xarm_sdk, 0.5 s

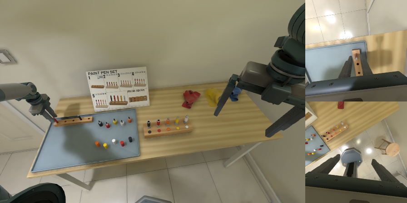R 394 -199 488, -1 0 -100, -34 -94 0, 128. L 504 752 85, 0 0 -100, 94 34 0, 30. Base. Camera 133 17 815, 65 12 -75, 19 -98 0
right.set_servo_cartesian([393.6, -198.5, 488.4, 179.8, 0.2, -20.1])
right.set_gripper_position(850)
left.set_servo_cartesian([504.1, 752.5, 84.8, 180.0, 0.0, 109.6])
left.set_gripper_position(198)
base.move(0.0, 0.0, 0.0)

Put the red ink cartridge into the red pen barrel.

right.set_servo_cartesian([393.7, -198.3, 488.4, 179.8, 0.2, -20.1])
left.set_servo_cartesian([504.4, 752.5, 104.5, 180.0, 0.0, 109.6])
left.set_gripper_position(0)
